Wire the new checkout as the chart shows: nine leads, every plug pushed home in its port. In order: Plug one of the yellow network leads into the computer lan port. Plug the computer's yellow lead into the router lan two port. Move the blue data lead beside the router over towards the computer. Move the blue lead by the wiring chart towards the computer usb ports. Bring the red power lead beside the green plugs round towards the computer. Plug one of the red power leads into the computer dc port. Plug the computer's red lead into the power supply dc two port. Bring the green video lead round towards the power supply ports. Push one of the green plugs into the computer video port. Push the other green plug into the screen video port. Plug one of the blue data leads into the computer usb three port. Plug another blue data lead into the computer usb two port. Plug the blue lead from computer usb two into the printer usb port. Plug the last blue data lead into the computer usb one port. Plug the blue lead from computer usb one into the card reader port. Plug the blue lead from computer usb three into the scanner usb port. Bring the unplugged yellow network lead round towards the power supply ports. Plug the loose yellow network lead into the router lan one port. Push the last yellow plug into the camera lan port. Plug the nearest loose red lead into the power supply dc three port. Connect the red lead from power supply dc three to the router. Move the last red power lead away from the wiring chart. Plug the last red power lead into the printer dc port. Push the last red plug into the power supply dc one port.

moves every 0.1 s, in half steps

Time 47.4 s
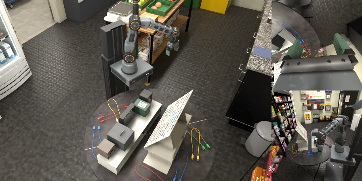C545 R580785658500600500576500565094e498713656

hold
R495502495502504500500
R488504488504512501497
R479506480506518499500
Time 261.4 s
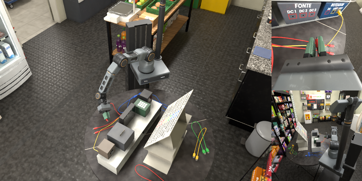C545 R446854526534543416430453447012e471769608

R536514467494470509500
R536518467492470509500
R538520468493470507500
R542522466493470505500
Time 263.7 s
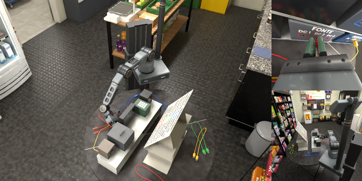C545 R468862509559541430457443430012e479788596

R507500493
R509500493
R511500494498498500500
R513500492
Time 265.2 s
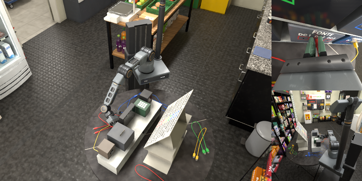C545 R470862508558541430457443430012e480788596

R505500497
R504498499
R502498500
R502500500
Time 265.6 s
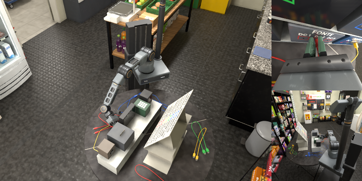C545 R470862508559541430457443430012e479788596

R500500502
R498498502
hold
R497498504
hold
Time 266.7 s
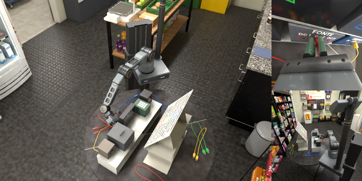C545 R470862508559540430457443430018e479789596

hold
hold
R502500498
hold
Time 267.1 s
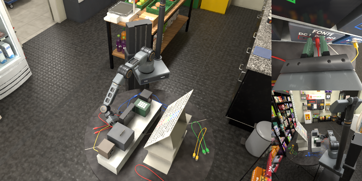C545 R470862508559540430457443430022e479788596

hold
hold
R496490512
R492478523502500500500
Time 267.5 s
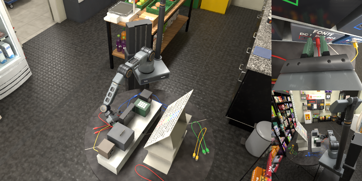C545 R470861510559540430457443430022e479787596

R488460535506502501500
R485450542512502502500
R480436551518502503500
R480428560523502506500
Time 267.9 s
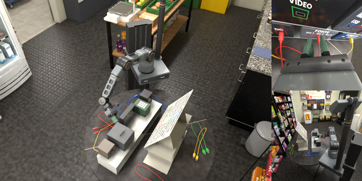C545 R466848520557549434456449425022e478770600

R489426567527502506500
R505432570527500506500
R521442570525498508500
R535450573525496508500
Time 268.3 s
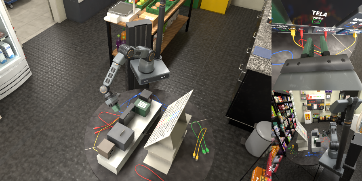C545 R468834536554564444459462417022e482748610

R547456574525494508500
R553458575523494508500
R557456576523494506500
R557452574523494506500
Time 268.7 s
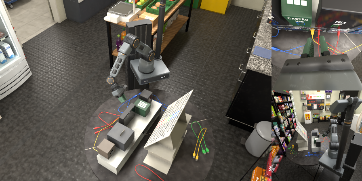C545 R480824552552575459464475410022e493732620

R555454572523492508500
R558456570523492508500
R562460567521494507500
R569466564521494507500
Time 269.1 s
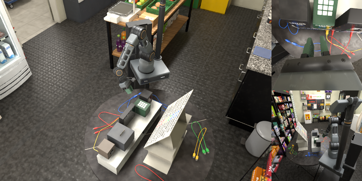C545 R494815567549583473469488406022e506720632

R576472559519494509500
R583476552517494509500
R591482541513492506500
R595490529511492506500
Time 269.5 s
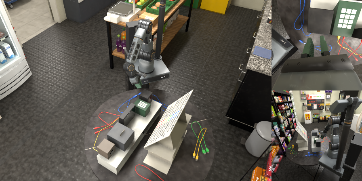C545 R513811578544588485474497403022e518714644

R596498518509494508500
R599502512505494507500
R602506506503494505500
R601508502501494504500
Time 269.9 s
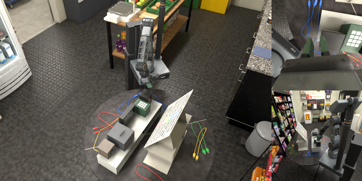C545 R535812580540591491478500402022e524713649

R599510500501494504500
R597510500501494504500
R600514496501494504500
R601516490501494504500
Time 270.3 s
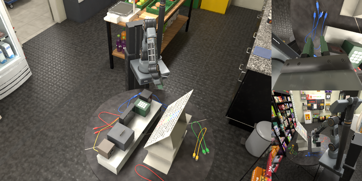C545 R556815579536593494483500401022e527713647

R598520485499494504500
R596524483499494504500
R591530476502496502500
R588536468502496502500
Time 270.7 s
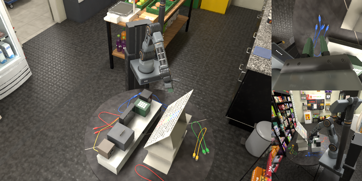C545 R577821574533594496487500401022e535716636

R581542461500496502500
R578546458500498502500
R575552451500498502500
R571556449500498502500
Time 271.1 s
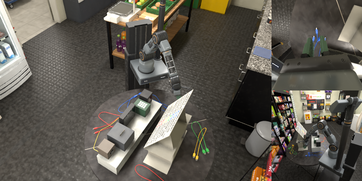C545 R593831565531595497489501401022e546725622

R567558448498498502500
R566558446498498502500
R566560444
R564560445500500500500
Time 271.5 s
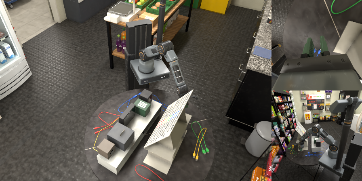C545 R607844553529596497490500400022e557739609

R563560447500498502500
R563556447
R561554451498498502500
R556550456
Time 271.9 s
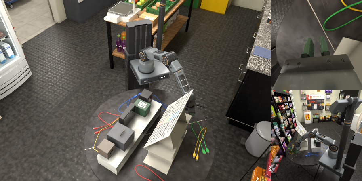C545 R620856542527596498492500400022e566758601

R549542459500500500500
R542534464500500500500
R533526473
R523518481498498500500
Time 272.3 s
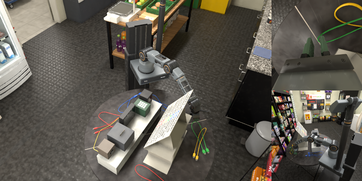C545 R628863535527596498492500400022e571775597

R512510490
R505504497500500500500
hold
R500500500
hold
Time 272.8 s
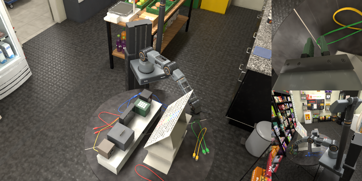C545 R630864534527596498493500400022e572779596

hold
R494504501500500500505
R488508500500500500504
R486512500
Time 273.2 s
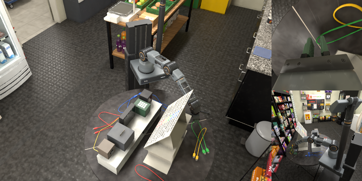C545 R628865534527596498493500400022e571778596

R484512501500502500505
R484512501
R486514500
R490518500
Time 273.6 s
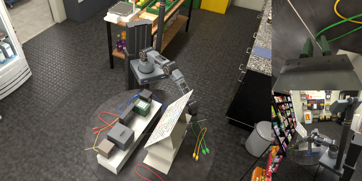C545 R625868534527596498492500400027e570778595

R494520501500500502500
R498516500
R502514500
R500512500
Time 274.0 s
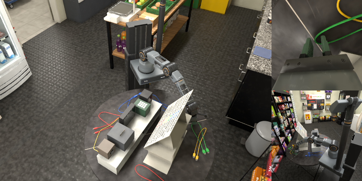C545 R624872534526597498492500400027e570780595

R500508498
R500504498
hold
hold
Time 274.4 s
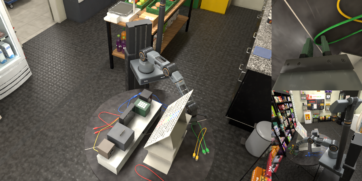C545 R624873534526597498492500400027e570781595

R500500500500500500473
hold
hold
hold
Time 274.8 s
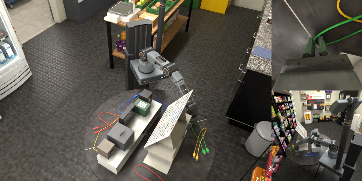C545 R624873534526597498492500400010e570782595

hold
hold
hold
hold
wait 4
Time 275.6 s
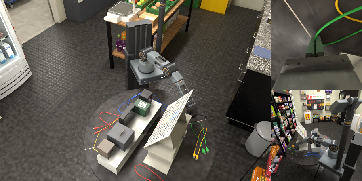C545 R624873534526597498492500400003e570781595

R500492500
R500482500
R500474500
R500468498
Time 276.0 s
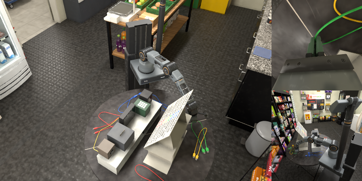C545 R624869534526597498492500400003e570779595

R500462498
R500460498
R500462500
R502462500
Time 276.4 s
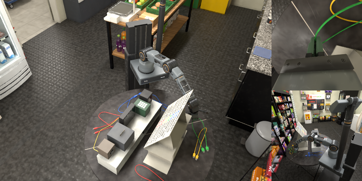C545 R625860534526597498492500400003e569773596

R502462500
R500460500
R500460500
R502462498
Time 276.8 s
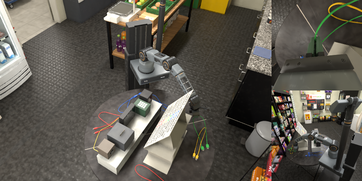C545 R625851534526597498492500400003e569767598

R502462498
R500460498
R500460500
R500462502
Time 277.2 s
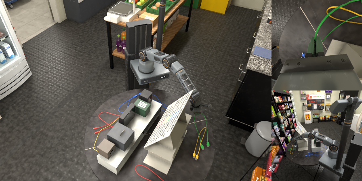C545 R625843533526597498492500400003e568763599

R500462502500498502500
R498462500
R500462500
R498464502
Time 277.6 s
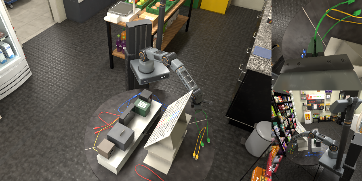C545 R625834534525597498493500400003e567759600

R498462502
R496460499500498502500
R498462500
R500464502
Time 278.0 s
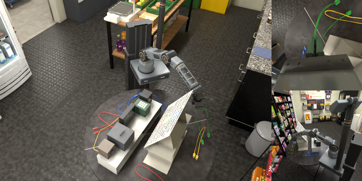C545 R624826534524597498494499400003e566755602

R500462502502498502500
R498462502
R498466502
R500472502
